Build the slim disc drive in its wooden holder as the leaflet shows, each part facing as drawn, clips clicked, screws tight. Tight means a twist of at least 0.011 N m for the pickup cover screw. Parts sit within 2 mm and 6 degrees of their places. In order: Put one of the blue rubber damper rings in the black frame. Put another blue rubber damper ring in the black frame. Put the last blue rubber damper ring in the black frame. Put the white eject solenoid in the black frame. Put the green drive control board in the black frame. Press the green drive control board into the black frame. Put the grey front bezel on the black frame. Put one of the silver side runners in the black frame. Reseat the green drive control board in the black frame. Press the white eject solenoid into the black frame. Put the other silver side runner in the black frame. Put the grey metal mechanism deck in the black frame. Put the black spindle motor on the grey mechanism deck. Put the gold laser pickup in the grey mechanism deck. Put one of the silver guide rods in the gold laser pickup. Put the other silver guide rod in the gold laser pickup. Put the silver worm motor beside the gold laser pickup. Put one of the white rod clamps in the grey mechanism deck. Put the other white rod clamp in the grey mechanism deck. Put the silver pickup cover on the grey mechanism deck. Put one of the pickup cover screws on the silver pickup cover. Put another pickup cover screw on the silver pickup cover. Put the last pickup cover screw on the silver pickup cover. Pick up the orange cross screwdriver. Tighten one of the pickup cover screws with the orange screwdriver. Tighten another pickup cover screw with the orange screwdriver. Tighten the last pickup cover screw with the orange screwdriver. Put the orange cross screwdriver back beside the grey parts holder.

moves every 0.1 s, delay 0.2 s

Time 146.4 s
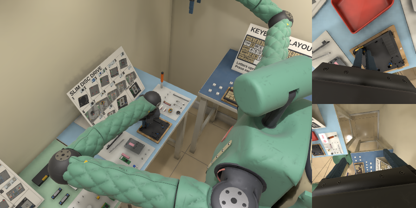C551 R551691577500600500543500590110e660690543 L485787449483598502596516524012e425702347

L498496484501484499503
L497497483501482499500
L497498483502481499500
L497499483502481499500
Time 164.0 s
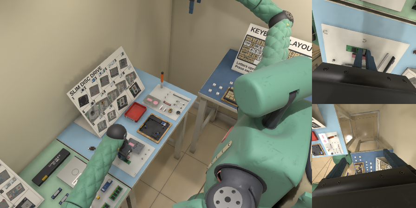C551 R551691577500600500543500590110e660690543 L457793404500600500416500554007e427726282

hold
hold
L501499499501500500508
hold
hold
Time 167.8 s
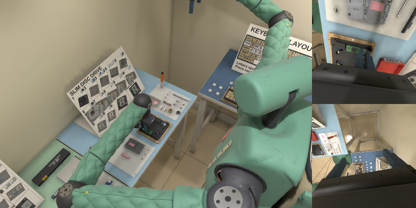C551 R551691577500600500543500590110e660690543 L484789445500600500415500553006e428732332

L501500499
L501501499
L501502499
L500502499
L500502498
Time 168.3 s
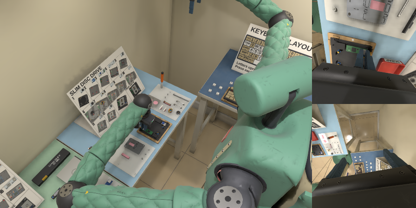C551 R551691577500600500543500590110e660690543 L484789445500600500415500553006e428732332

L501501498
L501501499
hold
L501500499
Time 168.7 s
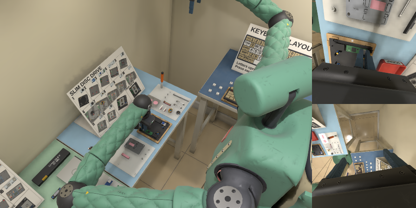C551 R551691577500600500543500590110e660690543 L484790445500600500415500553006e428733331

L501499499
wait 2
L500499499500500500514
L500499499500500500505
hold
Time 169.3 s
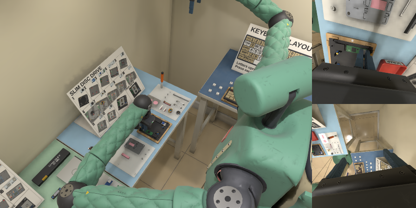C551 R551691577500600500543500590110e660690543 L484791445500600500415500553006e428733332

L500499499500500500497
hold
L500499499501500500496
hold
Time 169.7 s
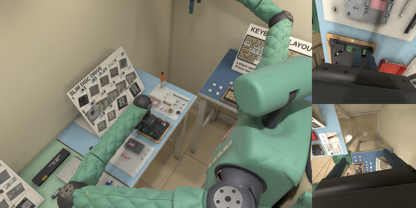C551 R551691577500600500543500590110e660690543 L484791445501600500416501553016e428733332

hold
hold
hold
hold
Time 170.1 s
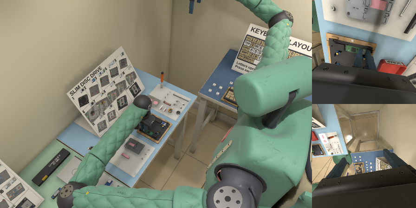C551 R551691577500600500543500590110e660690543 L484791445501600501415500553011e428733331

hold
L501497499
L501495498500500501503
L502494497499500501503
L504495496499500500497
L507496495500500500497
L509498494
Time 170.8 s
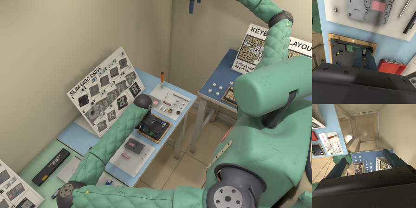C551 R551691577500600500543500590110e660690543 L485789444500600499416500553014e428732332

L510500493
L510501494500500500497
L506502496
L502503497
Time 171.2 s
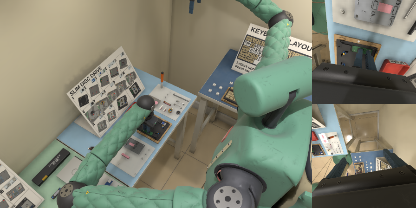C551 R551691577500600500543500590110e660690543 L488789442500600500415500553007e428733332

L500504498
L500503499
L501502499
L501503499
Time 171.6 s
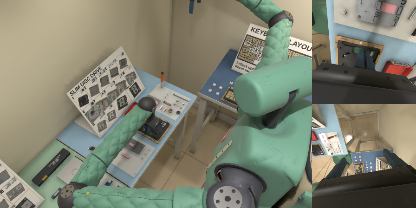C551 R551691577500600500543500590110e660690543 L489791442500600500415500553005e428734331

L501503499500500500505
L500503499500500500505
L500503499500500500505
L501503498500500500497
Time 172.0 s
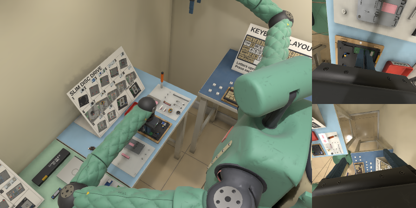C551 R551691577500600500543500590110e660690543 L489791442500600500415500553007e428734331

L502503498500500500497
hold
hold
hold
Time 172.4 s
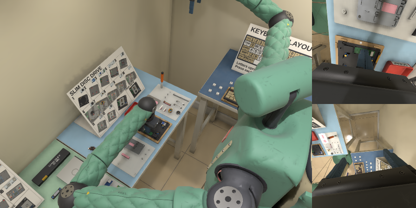C551 R551691577500600500543500590110e660690543 L489791442500600500415500553003e428734331

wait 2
L500502499
L500499499
L500495499
L499490499
L495486497
L490487495501500500505
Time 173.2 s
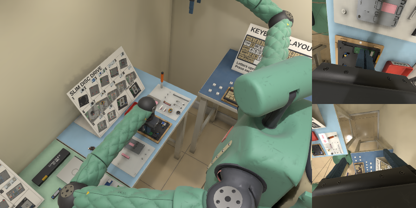C551 R551691577500600500543500590110e660690543 L488790442500600499415500553003e428733332

L480489492
L470493489500501500506
L463495487
L461498486500501500500
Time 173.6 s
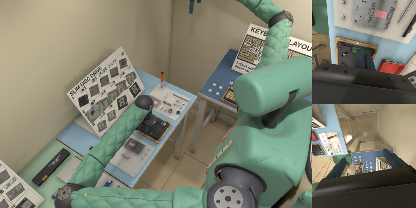C551 R551691577500600500543500590110e660690543 L482786440500600500416500553008e426729325

L460498485500502500500
L460498485500502500504
L460498485
L460499486500501500500
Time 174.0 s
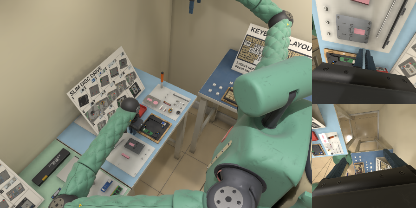C551 R551691577500600500543500590110e660690543 L466785434500600500417500556012e424726314

L465500488
L472503491
L481506493
L489508495500500500504
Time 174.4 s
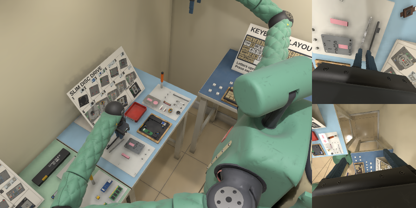C551 R551691577500600500543500590110e660690543 L450786429500600500418500557012e423724305

L495509498
L498508499
L500507499
L500505499
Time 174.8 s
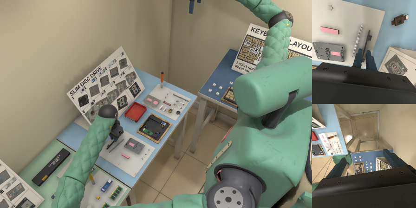C551 R551691577500600500543500590110e660690543 L446789428501600500418501557016e424725304

L501503499
L501501499
L501500498500500501503
L500499499
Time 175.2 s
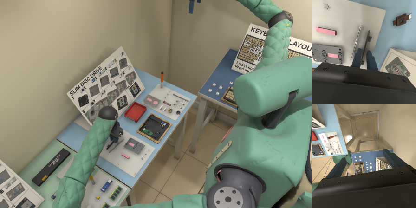C551 R551691577500600500543500590110e660690543 L446792428500600500418501557016e424726304

L500499499
L500499499500500500497
hold
hold
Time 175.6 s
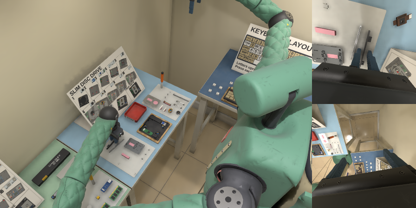C551 R551691577500600500543500590110e660690543 L445792428500600500418500557019e424726304

L501499499501500500497
hold
hold
hold
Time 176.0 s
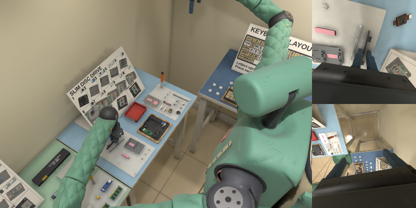C551 R551691577500600500543500590110e660690543 L446792428500600500418500557015e424726304

L500498498
L500498497
L500498497500500500503
hold
L501499499500500500494
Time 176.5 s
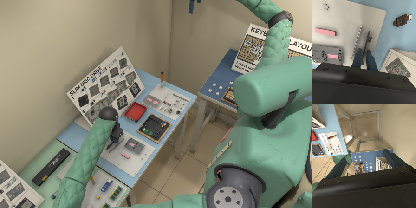C551 R551691577500600500543500590110e660690543 L445792428500600500418500557015e424726303

hold
L501499499500500500494
L500498499500500500497
hold
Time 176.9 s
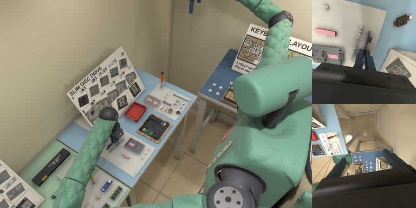C551 R551691577500600500543500590110e660690543 L446792428500600500418500557008e424726303

L500498499500500500497
L501499499500500500497
L501499499500500500497
hold
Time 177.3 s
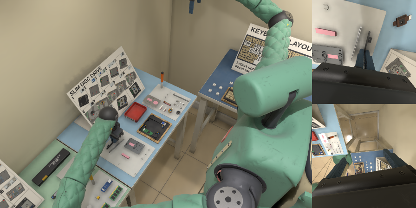C551 R551691577500600500543500590110e660690543 L445792428500600500418500557005e424726303

hold
hold
hold
L500499499500500500504
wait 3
L501497498
L501495499
L501491499
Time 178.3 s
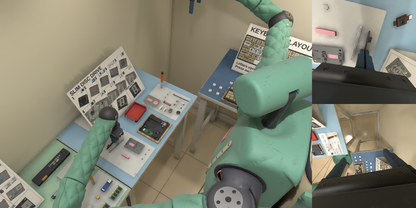C551 R551691577500600500543500590110e660690543 L445792428500600500418500557002e424726303

L503489499
L509487500501500500500
L516487502
L526488505
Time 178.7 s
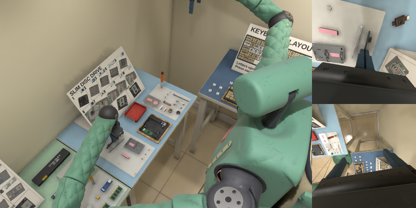C551 R551691577500600500543500590110e660690543 L446789428500600500417500556002e424725304

L534491507e500500520
L540495507500499500500
L541497507
L543499507
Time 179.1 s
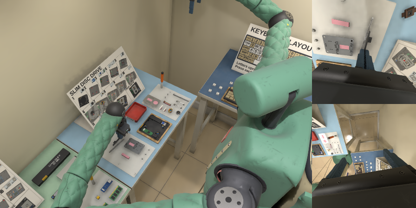C551 R551691577500600500543500590110e660690543 L458785430500600500417500556002e424724310

L541499506
L540500506500499500500
L542500507
L542499507
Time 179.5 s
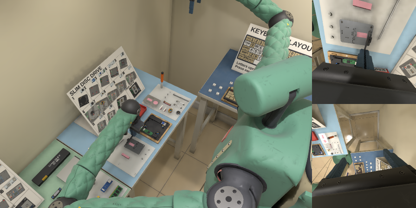C551 R551691577500600500543500590110e660690543 L475785434500600500417500556002e425728319

L542498507
L541499507501499500500
L540500507
L536501506
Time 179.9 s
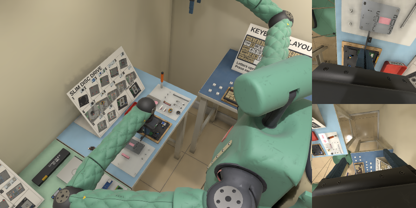C551 R551691577500600500543500590110e660690543 L492785437499600500416499555002e428732331

L531502504
L523503502
L516504501
L508504500
